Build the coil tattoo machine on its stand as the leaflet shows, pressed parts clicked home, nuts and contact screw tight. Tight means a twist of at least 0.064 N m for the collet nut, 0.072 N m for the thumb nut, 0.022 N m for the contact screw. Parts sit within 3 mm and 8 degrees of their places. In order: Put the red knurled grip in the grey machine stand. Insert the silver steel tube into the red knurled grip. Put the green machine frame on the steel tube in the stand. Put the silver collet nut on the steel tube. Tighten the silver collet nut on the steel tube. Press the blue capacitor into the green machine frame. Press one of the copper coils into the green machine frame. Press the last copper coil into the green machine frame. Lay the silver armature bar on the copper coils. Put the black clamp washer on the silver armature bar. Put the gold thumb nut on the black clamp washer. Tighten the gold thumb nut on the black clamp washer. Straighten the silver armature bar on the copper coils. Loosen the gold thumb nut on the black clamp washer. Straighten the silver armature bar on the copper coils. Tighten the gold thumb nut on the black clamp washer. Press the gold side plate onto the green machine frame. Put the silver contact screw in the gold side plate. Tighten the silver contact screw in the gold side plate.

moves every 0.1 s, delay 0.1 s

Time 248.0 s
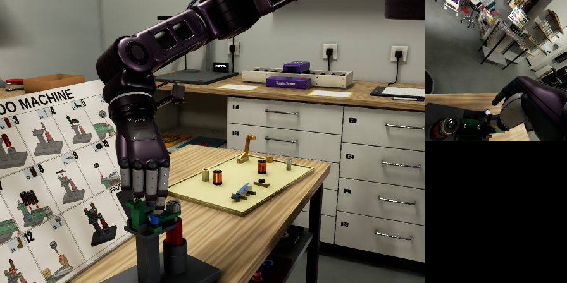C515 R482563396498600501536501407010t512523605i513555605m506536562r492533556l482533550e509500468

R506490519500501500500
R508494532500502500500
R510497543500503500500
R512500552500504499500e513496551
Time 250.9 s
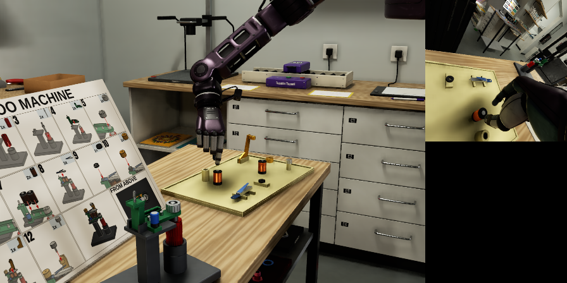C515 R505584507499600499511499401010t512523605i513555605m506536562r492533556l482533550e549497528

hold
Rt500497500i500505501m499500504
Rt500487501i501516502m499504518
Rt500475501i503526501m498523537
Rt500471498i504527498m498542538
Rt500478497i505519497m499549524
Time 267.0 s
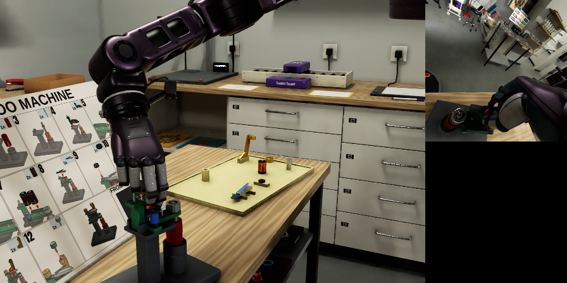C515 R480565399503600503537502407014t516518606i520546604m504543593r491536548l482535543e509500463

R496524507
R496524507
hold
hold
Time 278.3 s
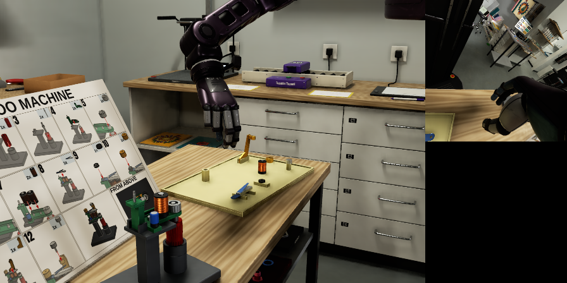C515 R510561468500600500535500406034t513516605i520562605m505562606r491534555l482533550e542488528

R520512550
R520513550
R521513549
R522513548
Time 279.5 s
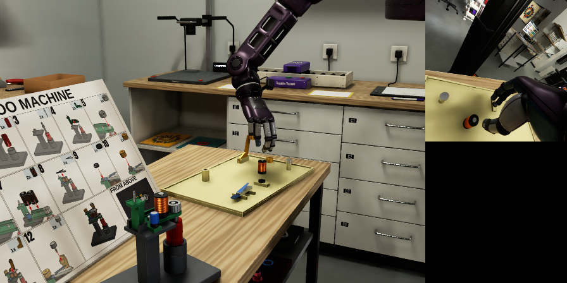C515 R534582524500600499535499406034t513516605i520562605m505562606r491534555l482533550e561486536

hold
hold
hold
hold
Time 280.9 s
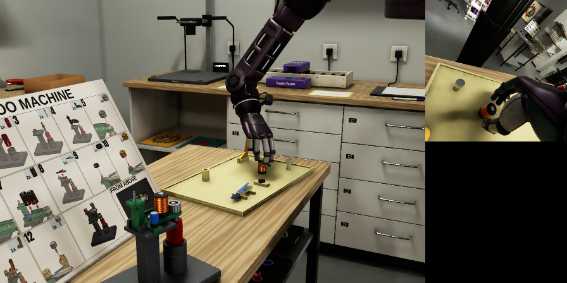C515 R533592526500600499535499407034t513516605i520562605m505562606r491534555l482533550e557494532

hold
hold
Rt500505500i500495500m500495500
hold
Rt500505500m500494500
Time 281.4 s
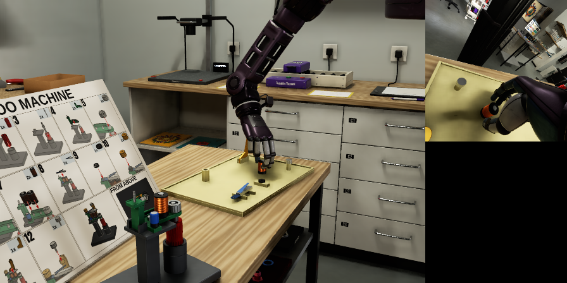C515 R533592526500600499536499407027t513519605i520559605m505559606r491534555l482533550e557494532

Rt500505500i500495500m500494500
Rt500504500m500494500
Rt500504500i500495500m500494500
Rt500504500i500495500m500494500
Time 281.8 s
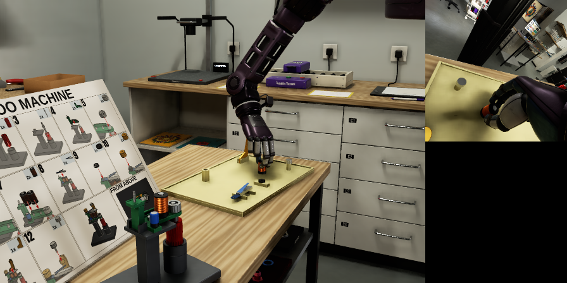C515 R533592526500600499536499407017t513524605i520554605m505552606r491534555l482533550e557494532

Rt500505500i500495500m500494500
Rt499500500m500499499
Rt500505498i499498499m500497498l500500499
Rt500509497i499498498m500496497r500500498l500500498
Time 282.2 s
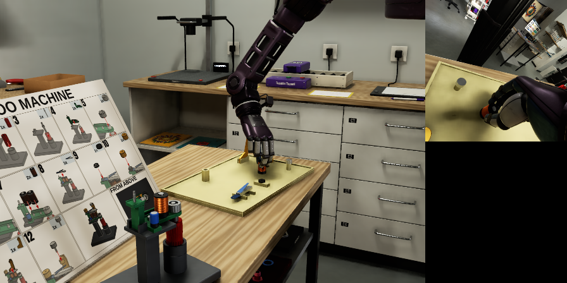C515 R533592526500600499536499407014t513524605i520551606m505550606r491534555l482533550e557494532

Rt501509498i499499499m500497499l501500498
R500498499t501506499r500500497l501500498
R500495499l501500498
R500492499i499497499r500500498
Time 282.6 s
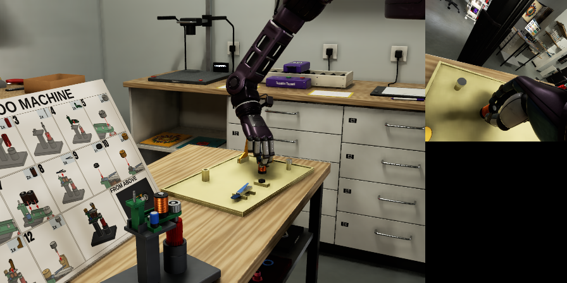C515 R533592526500600499536499407014t513525605i520553605m505550606r492534553l483533548e557494532

R500489499t500505498r500501498
R500490500l500501499
Rt500506498
R500498499r500501498l500501499
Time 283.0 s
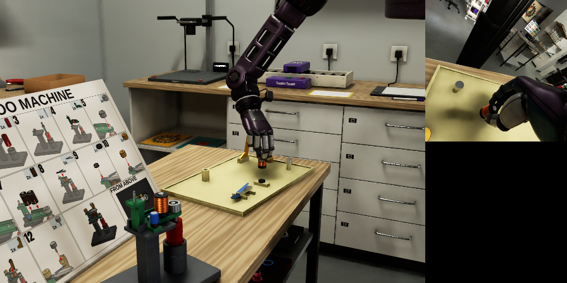C515 R533589526500600499536499407014t513525604i520552605m505550606r492534551l482534546e558491533

Rt499506499
hold
hold
hold
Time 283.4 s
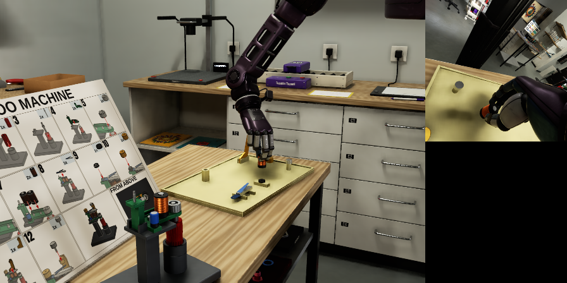C515 R533588526500600499536499407014t513525604i520552605m505550606r492535550l482534545e558491533

R499499499
Rm500496498l500500499
Rt500507498
hold
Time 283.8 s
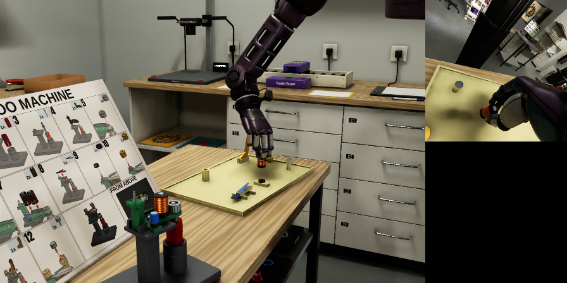C515 R533588526500600499536499407013t513525604i520552605m505550606r492535549l482534545e558491533

hold
R496491489500499500500
R491483477500498500500r500500499
R485478464500497500500i500497499
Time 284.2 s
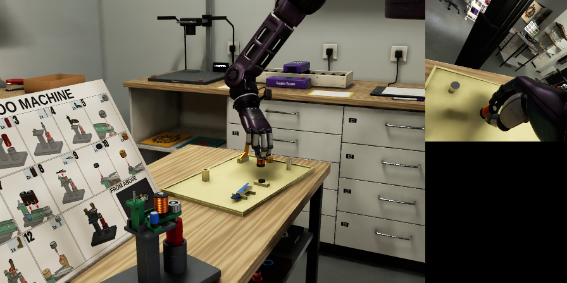C515 R531585522500600499537499407013t513525604i520552605m505550606r492535549l482534545e558489534

R482478455500496500500t500507498l500501499
R479478449500495500500
R478479446500494500500
R477479446499495500500e481500493
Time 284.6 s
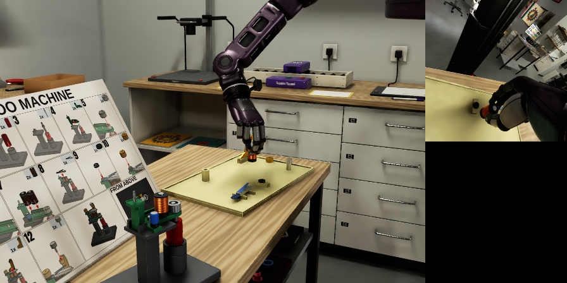C515 R523577503500600500543500410013t513525604i520552605m505550605r492535548l482535544e555487534

R477479448499495500500
R478480448500495500500
R479482447500495500500
R478482446499495501500
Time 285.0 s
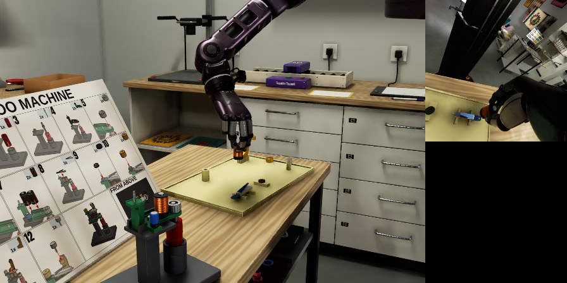C515 R513569482500600500549500413013t513525604i520552605m505550605r492535548l482535544e545488529

R477482446499495501500e467506479
R478484445500495501500
R480487446500495500500
R480487447500495500500
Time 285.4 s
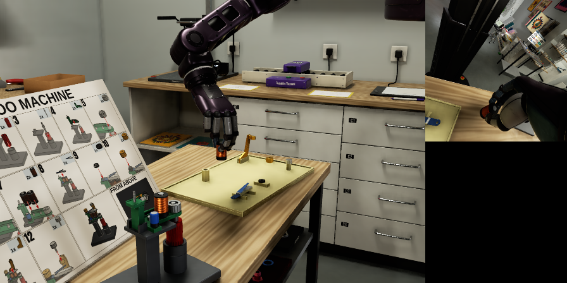C515 R504563460499600499556500417013t513525604i520552605m505550605r492535548l482535544e531491519

R479486449500495500500
R478486450500495501500
R479486449500495501500e470499460
R480487447500495501500e471498456
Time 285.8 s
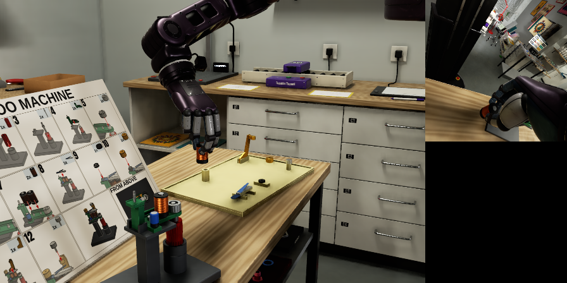C515 R495557440499600499561500421013t513525604i520552605m505550605r492535548l482535544e518493504

R480488446499495501500e473498452
R481489446499495501500
R481491447500495501500
R482496449500495501500e483496442
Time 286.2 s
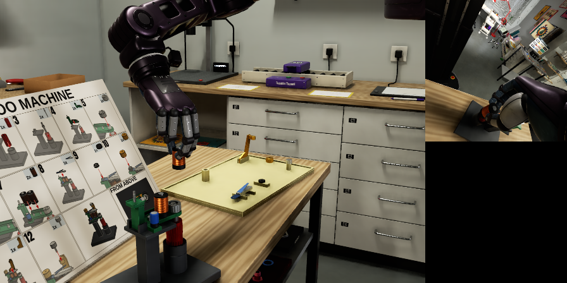C515 R486553419499600499567500426013t513525604i520552605m505550605r492535548l482535544e508492483

R482500451500496501500e487494440
R485504461500497501500e494498448
R489508473500498501500e499503460
R495506487
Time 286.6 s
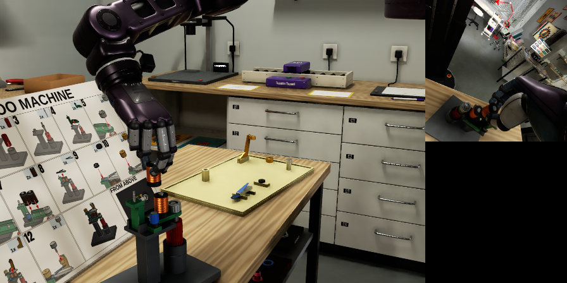C515 R479555403499600499571500429013t513525604i520552605m505550605r492535548l482535544e505492462

R499502496
hold
hold
hold
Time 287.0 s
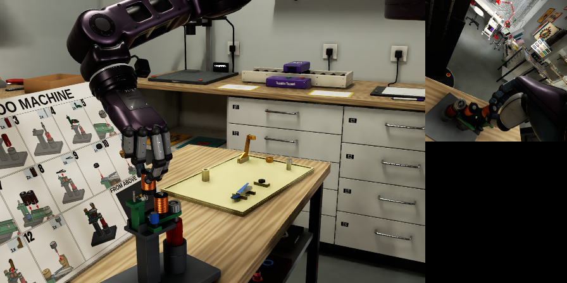C515 R479555402498600499571500429013t513525604i520552605m505550605r492535548l482535544e505492460

R501500499
R501500499500499500500
R501502499499496499500
R500503498498493499500e501499485
R499506498498492499500e501498480
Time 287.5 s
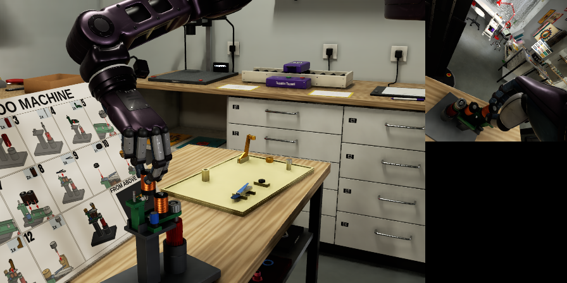C515 R479556402499600498573499432013t513525604i520552605m505550605r492535548l482535544e506492457

R499507498499492499500t501507498e502500480
R500508499e502503485
R501507499e502502490
hold
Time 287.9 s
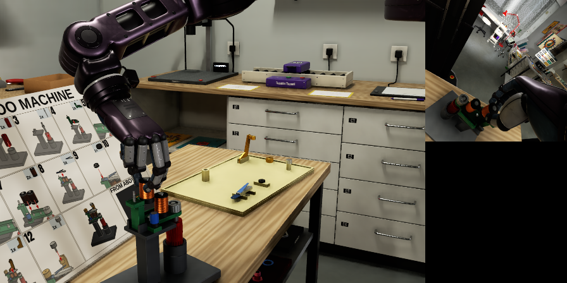C515 R478559401501600496579497438013t513526604i520552605m505550605r492535548l482535544e506493451

R502501499500500501500
R501500499
hold
hold
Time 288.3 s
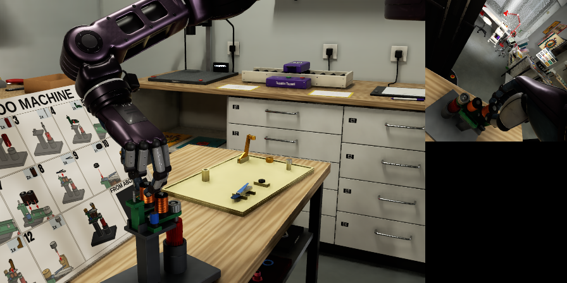C515 R478560401500600496579497438013t513526604i520552605m505550605r492535548l482535544e506493451

R501501500
R502502500500500501500
R502505500
R502507501
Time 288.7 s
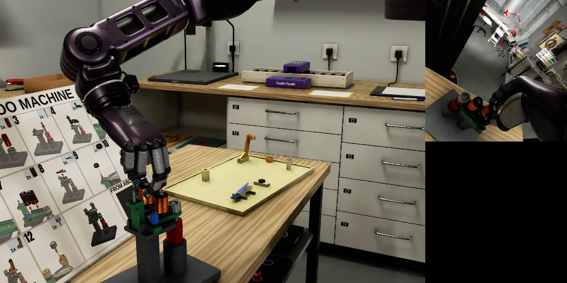C515 R478561401500600496579498438013t513526604i520552605m505550605r492535548l482535544e507493451

R501508500
R501508500
R501506499
R501504499
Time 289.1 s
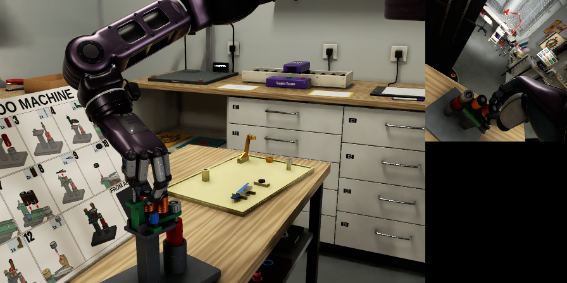C515 R478564402500600496579498438013t513526604i520552605m505550605r492535548l482535544e508495449

R501503499
R501504500
R500504500
R501504500
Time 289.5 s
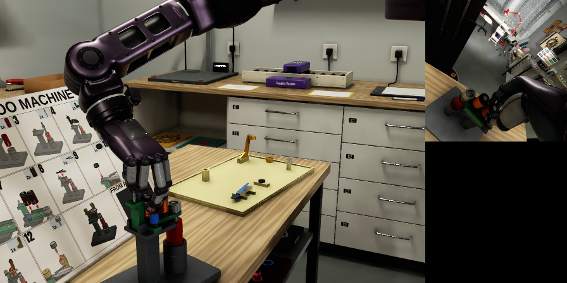C515 R478566402500600496579498438013t513526604i520552605m505550605r492535548l482535544e509496447

hold
hold
R500503499t499508498i499495499m500495498
R500504499t500511497i499494498m500493497r500501499
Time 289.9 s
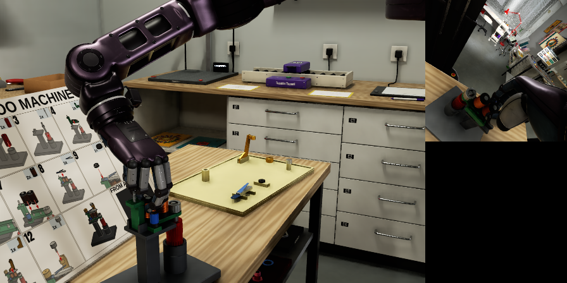C515 R478566402500600496579498438012t514526604i520553605m505550605r492535548l482535544e509496447

Rt500512497i499493498
Rl500500499
R500501500
R500499500t500509497i499495499m500496498
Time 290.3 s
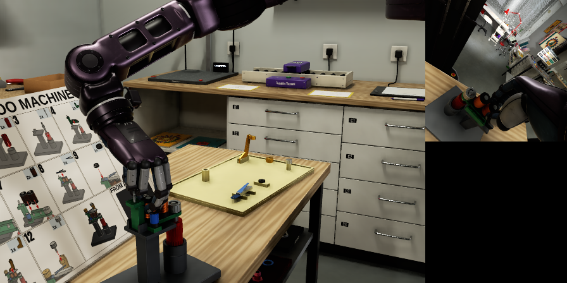C515 R478566402500600496579498438012t514526604i521552605m505549605r492536548l482535543e509497446

R500499500t500503499i500498499m500498499
Rt500499500i500501500m500501500l500500501
Rt500496500i500503500m500503500
Rt500496500i500504500m500504500
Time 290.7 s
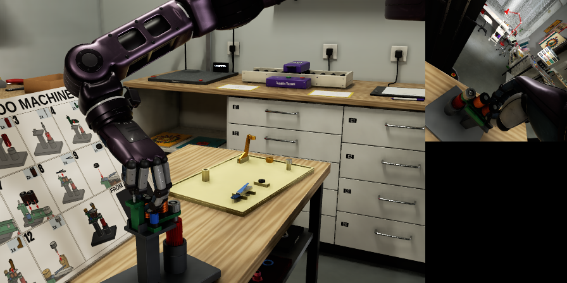C515 R478566402500600496579498438014t514525604i521554605m505551605r492536547l482535543e509496447

Rm500503500
Rt500499500
Ri500499500m500502500
hold
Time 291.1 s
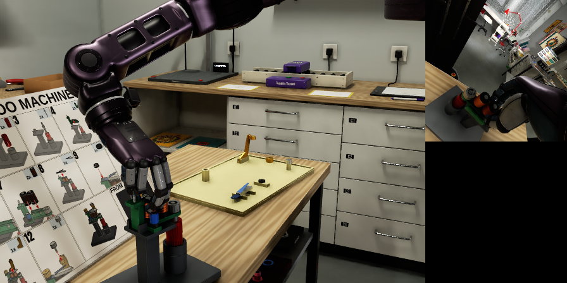C515 R478566402499600496579498438020t513522604i521556605m505553604r492536547l481535544e509496447

hold
Rm500502501
hold
R502500500m500502501
R503500500
hold
Rm500503501
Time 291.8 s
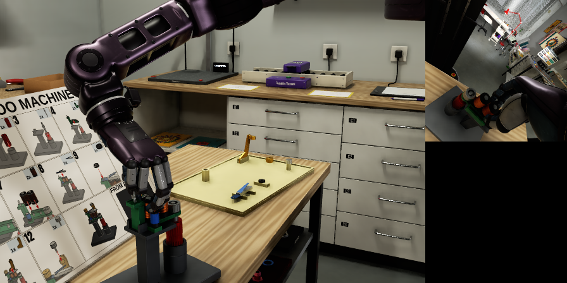C515 R478566402499600496579498438019t513522604i521556605m505553604r492536547l481535544e508496448

hold
hold
R502491499
R503484498
R507483496i499501500m500503500r500500501l500500501
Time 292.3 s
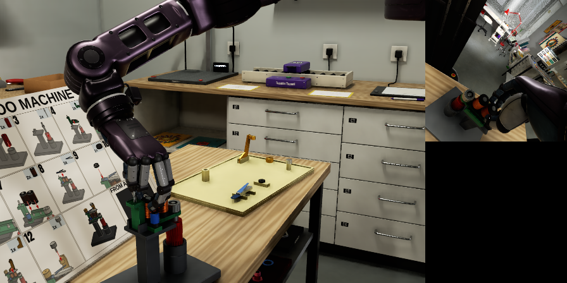C515 R479563402499600496579498438021t513522604i521556605m505556605r492536547l481535544e507495451

R510489493t499499500r500500503
R510497493i499502500r500499504l501498503
R506503496r500498505l501499503
R503506498
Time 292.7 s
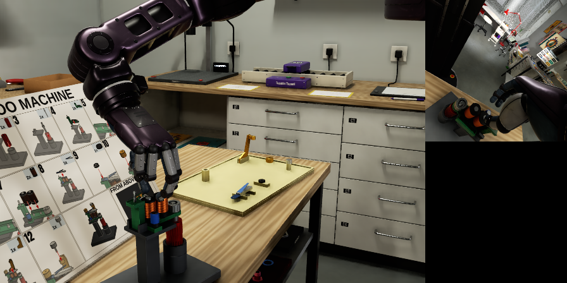C515 R482561400499600496579498438023t513522604i520557605m505558605r492535551l482533546e506494454

R502505498r500499503l501499502
R501503499l500499502
Rr500500502l500499502
hold
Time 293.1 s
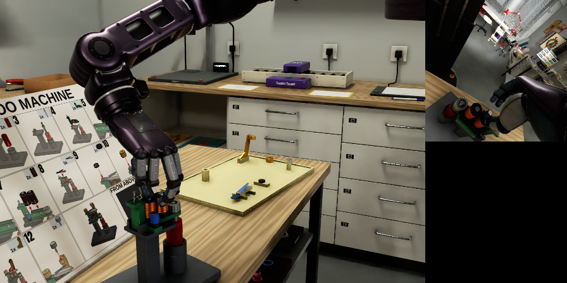C515 R482562399499600496579498438024t513522604i520558605m505558605r492534555l482532549e507494453

Rt500499501l500500501
hold
R503498500
R504492502
R508491506e495491519
R512495510
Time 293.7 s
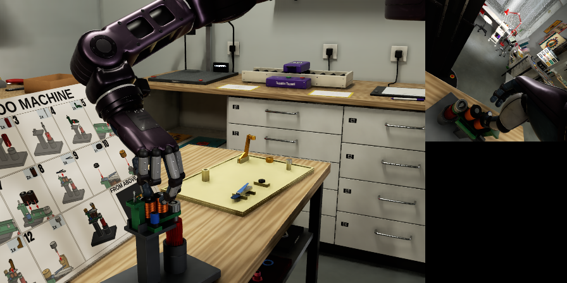C515 R482561400499600496579498438025t512521605i520558605m505558605r492534555l482533550e506493457

R513501510
R508506506
R503508501
R501507499
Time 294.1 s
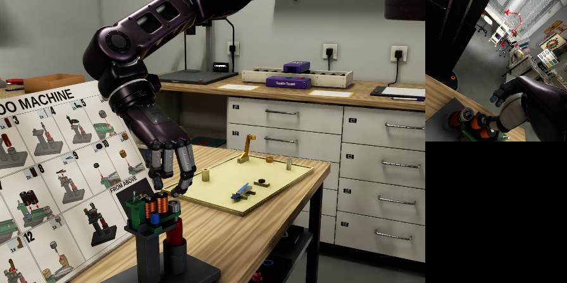C515 R486562403499600496579498438025t513521605i520558605m505558605r492534555l482533550e506493462

R501504498
hold
hold
Rt500501499
